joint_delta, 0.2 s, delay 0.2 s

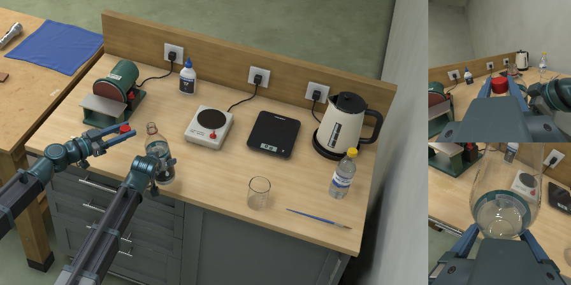R joints -2 112 124 5 -41 -22, 866 -124 107, 75 9 -66, 29 -94 20, 75. L joints -7 78 102 86 -27 -86, 826 -30 256, 83 -55 -3, -55 -83 0, 34. Torso joints 676. Camera -232 -585 1397, 69 18 -71, 33 -94 8

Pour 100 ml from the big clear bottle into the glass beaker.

R534498498388507563490 L469515515335439638466
